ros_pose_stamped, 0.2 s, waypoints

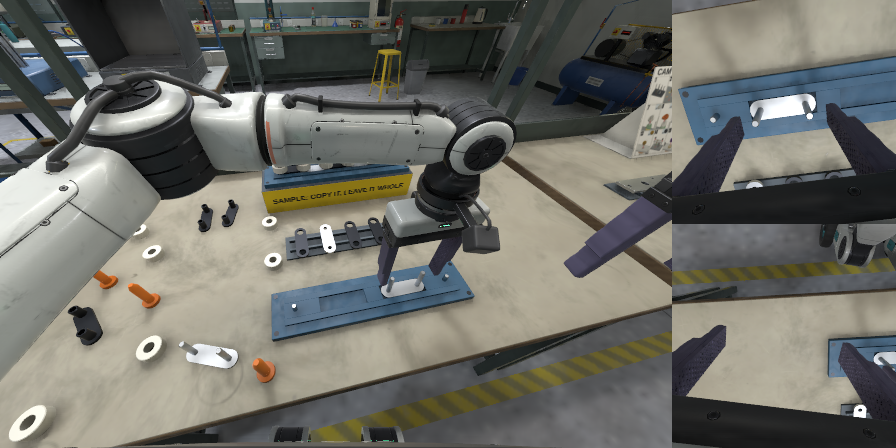R 315 -389 198, 0 0 -100, 0 100 0, 128. L 374 -137 85, 0 0 -100, -21 98 0, 94. Base. Camera 150 0 448, 69 0 -72, 0 -100 0
right_pose: {position: {x: 0.3149, y: -0.3894, z: 0.1976}, orientation: {x: 0.000, y: -1.000, z: 0.000, w: 0.000}}
right_gripper: {position: 0.1280}
left_pose: {position: {x: 0.3742, y: -0.1366, z: 0.0848}, orientation: {x: -0.104, y: 0.995, z: -0.001, w: 0.001}}
left_gripper: {position: 0.0940}
base: {forward: 0.0000, left: 0.0000, turn_left: 0.000}

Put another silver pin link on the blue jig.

right_pose: {position: {x: 0.3151, y: -0.3894, z: 0.1983}, orientation: {x: 0.000, y: -1.000, z: 0.000, w: 0.000}}
left_pose: {position: {x: 0.3674, y: -0.1204, z: 0.1059}, orientation: {x: -0.095, y: 0.996, z: 0.000, w: -0.004}}
